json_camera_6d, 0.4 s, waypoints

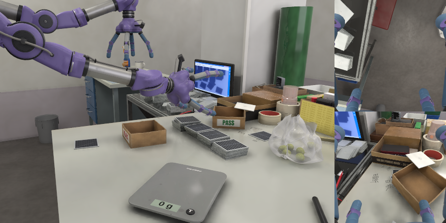R 137 -84 1159, 73 5 68, 35 83 -44, 195, tips 0 -110 179, 110 0 178, 0 110 179, -110 0 179. L -192 -292 1460, 0 96 26, -2 26 -96, 195, tips 0 110 179, 110 0 179, 0 -110 179, -110 0 179. Camera 361, 0 -96 -26
{"right": {"position": [0.137, -0.084, 1.159], "rotation": [0.590, -0.556, -0.585, 0.350, 0.829, -0.436], "gripper": 0.195, "thumb": [0.000, -0.110, 0.179], "index": [0.110, 0.000, 0.178], "middle": [0.000, 0.110, 0.179], "ring": [-0.110, 0.000, 0.179]}, "left": {"position": [-0.192, -0.292, 1.460], "rotation": [1.000, 0.002, -0.022, -0.022, 0.264, -0.964], "gripper": 0.195, "thumb": [0.000, 0.110, 0.179], "index": [0.110, 0.000, 0.179], "middle": [0.000, -0.110, 0.179], "ring": [-0.110, 0.000, 0.179]}}

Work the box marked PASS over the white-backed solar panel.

{"right": {"position": [0.131, -0.081, 1.155], "rotation": [0.592, -0.555, -0.584, 0.347, 0.830, -0.436], "gripper": 0.195, "thumb": [0.000, -0.111, 0.179], "index": [0.109, 0.000, 0.179], "middle": [0.000, 0.110, 0.179], "ring": [-0.109, 0.000, 0.179]}, "left": {"position": [-0.192, -0.292, 1.459], "rotation": [1.000, 0.001, -0.022, -0.021, 0.264, -0.964], "gripper": 0.195, "thumb": [0.000, 0.110, 0.179], "index": [0.110, 0.000, 0.179], "middle": [0.000, -0.110, 0.179], "ring": [-0.110, 0.000, 0.179]}}
